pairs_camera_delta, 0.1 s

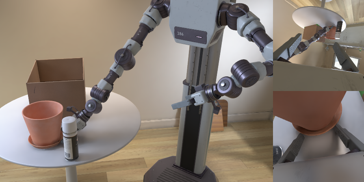R -390 234 1562, -74 67 11, -25 -42 87, 103. L 195 47 1256, -68 27 68, -62 28 -73, 104. Camera 905, 3 -91 -42

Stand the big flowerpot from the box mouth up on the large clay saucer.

R: position x=+8 y=-6 z=+2 rotation rx=-0.1 ry=+0.1 rz=+0.7 grip=-1 | L: position x=+0 y=+0 z=+0 rotation rx=-0.1 ry=+0.0 rz=+0.0
